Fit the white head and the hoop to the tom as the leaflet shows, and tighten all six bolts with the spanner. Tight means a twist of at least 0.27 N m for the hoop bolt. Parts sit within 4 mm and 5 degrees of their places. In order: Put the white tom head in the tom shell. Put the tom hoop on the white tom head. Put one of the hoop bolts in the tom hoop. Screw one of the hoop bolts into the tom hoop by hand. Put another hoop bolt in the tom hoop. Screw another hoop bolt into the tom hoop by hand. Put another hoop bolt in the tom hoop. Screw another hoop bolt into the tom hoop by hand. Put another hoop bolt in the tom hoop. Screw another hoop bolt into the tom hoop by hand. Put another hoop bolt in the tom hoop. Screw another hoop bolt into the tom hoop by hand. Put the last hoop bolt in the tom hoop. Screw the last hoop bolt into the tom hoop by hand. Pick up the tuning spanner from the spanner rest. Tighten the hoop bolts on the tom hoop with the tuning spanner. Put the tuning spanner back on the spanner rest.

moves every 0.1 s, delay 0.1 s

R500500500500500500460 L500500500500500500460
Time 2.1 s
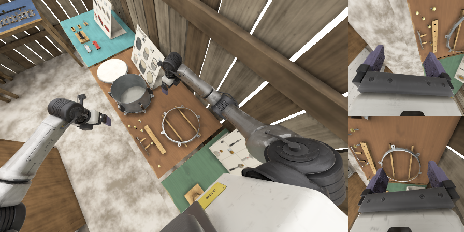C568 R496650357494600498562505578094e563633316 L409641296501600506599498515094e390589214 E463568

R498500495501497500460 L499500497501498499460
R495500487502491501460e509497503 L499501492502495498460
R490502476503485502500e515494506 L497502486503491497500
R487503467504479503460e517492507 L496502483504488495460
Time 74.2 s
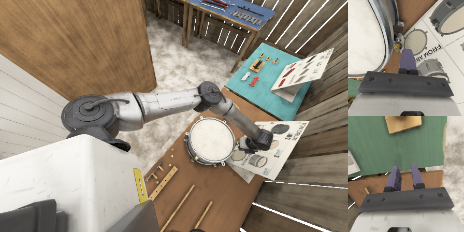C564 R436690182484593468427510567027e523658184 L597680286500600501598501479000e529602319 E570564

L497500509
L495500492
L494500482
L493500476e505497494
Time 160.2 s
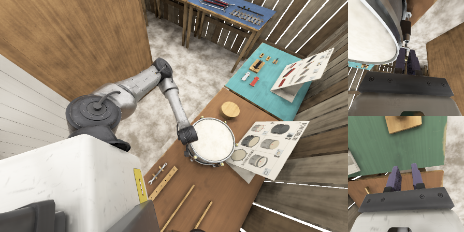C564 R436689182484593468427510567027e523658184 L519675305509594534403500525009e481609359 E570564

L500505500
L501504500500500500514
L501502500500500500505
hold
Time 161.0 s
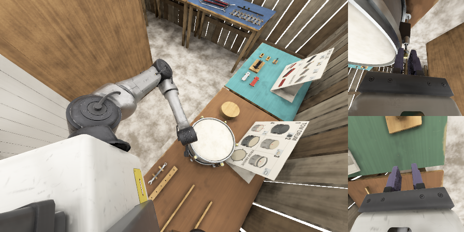C564 R436689182484593468427510567027e523658184 L518677305509594534403500525014e481610359 E570564

hold
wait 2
L501497500500500500506
L501494500
hold
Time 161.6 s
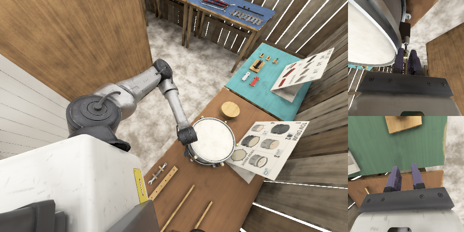C564 R436689182483593468427510567027e523658184 L518677305509594534403500525014e481610359 E570564

hold
hold
hold
hold
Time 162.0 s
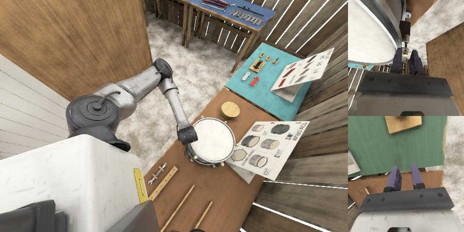C564 R436689182483593468427510567027e523658184 L518676305509594534403500525020e481609359 E570564

L500498506490500503500
L498496511480500505480
R500500501 L494498507476500505500
L490503497477500505500
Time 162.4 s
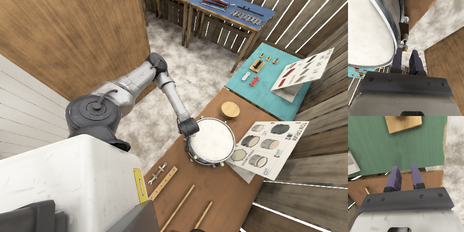C564 R436690182483593468427510567027e523658184 L518675308504599516403500525020e475605363 E570564

L489504493486500503500
L489504494495500501500
L493507495
L498510498
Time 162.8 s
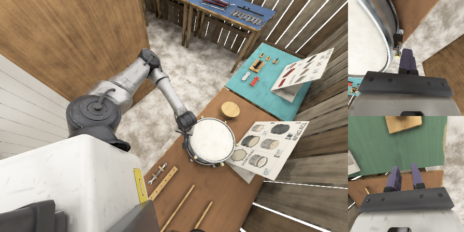C564 R436689182483593468427510567027e523658184 L513677305500600499403501525000e467602366 E570564

L503508499
L506504500
L507501508
L507500518
